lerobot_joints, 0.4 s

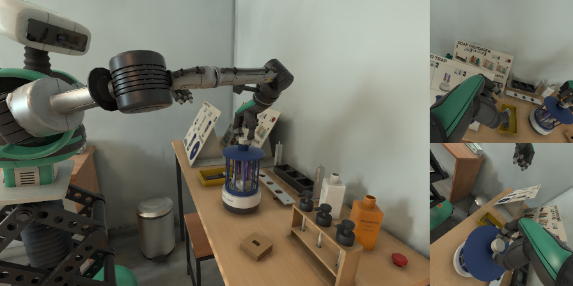R joints -62 138 67 55 145 -85 -83, 586 -266 239, 0 1 -100, -1 100 1, 27, tips 15 26 124, 24 69 126, 6 67 125, -10 40 66, -22 39 60. L joints 99 61 -74 128 -119 56 -71, 507 54 325, 21 -74 -64, -96 -27 0, 17, tips 15 -25 124, 16 -69 125, 7 -43 74, -10 -40 66, -22 -39 60. Torso joints 234. Camera 210 -812 442, 42 85 -31, 90 -44 0
{"right_j1.pos": -62.2, "right_j2.pos": 137.5, "right_j3.pos": 66.5, "right_j4.pos": 54.7, "right_j5.pos": 144.8, "right_j6.pos": -85.0, "right_j7.pos": -82.8, "right_grip.pos": 28, "right_thumb_x.pos": 14.9, "right_thumb_y.pos": 25.9, "right_thumb_z.pos": 124.3, "right_index_x.pos": 23.9, "right_index_y.pos": 68.9, "right_index_z.pos": 125.9, "right_middle_x.pos": 6.3, "right_middle_y.pos": 67.4, "right_middle_z.pos": 125.1, "right_ring_x.pos": -10.3, "right_ring_y.pos": 39.9, "right_ring_z.pos": 66.0, "right_little_x.pos": -21.5, "right_little_y.pos": 39.1, "right_little_z.pos": 59.9, "left_j1.pos": 98.6, "left_j2.pos": 61.4, "left_j3.pos": -74.5, "left_j4.pos": 127.7, "left_j5.pos": -118.7, "left_j6.pos": 56.0, "left_j7.pos": -71.0, "left_grip.pos": 17, "left_thumb_x.pos": 15.1, "left_thumb_y.pos": -24.6, "left_thumb_z.pos": 123.9, "left_index_x.pos": 15.5, "left_index_y.pos": -69.1, "left_index_z.pos": 125.3, "left_middle_x.pos": 6.5, "left_middle_y.pos": -43.2, "left_middle_z.pos": 73.8, "left_ring_x.pos": -9.9, "left_ring_y.pos": -40.3, "left_ring_z.pos": 65.9, "left_little_x.pos": -21.6, "left_little_y.pos": -39.3, "left_little_z.pos": 59.6, "t1.pos": 234.1}

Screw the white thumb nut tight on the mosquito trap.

{"right_j1.pos": -54.6, "right_j2.pos": 128.7, "right_j3.pos": 60.7, "right_j4.pos": 72.2, "right_j5.pos": 138.5, "right_j6.pos": -66.0, "right_j7.pos": -56.2, "right_grip.pos": 8, "right_thumb_x.pos": 15.9, "right_thumb_y.pos": 38.1, "right_thumb_z.pos": 121.3, "right_index_x.pos": 22.9, "right_index_y.pos": 60.6, "right_index_z.pos": 123.7, "right_middle_x.pos": 6.3, "right_middle_y.pos": 61.7, "right_middle_z.pos": 123.4, "right_ring_x.pos": -10.3, "right_ring_y.pos": 39.8, "right_ring_z.pos": 63.0, "right_little_x.pos": -20.6, "right_little_y.pos": 38.9, "right_little_z.pos": 56.9, "left_j1.pos": 98.5, "left_j2.pos": 61.5, "left_j3.pos": -74.5, "left_j4.pos": 127.7, "left_j5.pos": -118.6, "left_j6.pos": 55.9, "left_j7.pos": -71.1, "left_grip.pos": 17, "left_thumb_x.pos": 15.3, "left_thumb_y.pos": -25.2, "left_thumb_z.pos": 123.9, "left_index_x.pos": 15.4, "left_index_y.pos": -68.8, "left_index_z.pos": 125.3, "left_middle_x.pos": 5.7, "left_middle_y.pos": -43.7, "left_middle_z.pos": 74.0, "left_ring_x.pos": -9.9, "left_ring_y.pos": -40.3, "left_ring_z.pos": 65.3, "left_little_x.pos": -21.2, "left_little_y.pos": -38.6, "left_little_z.pos": 59.0, "t1.pos": 234.2}
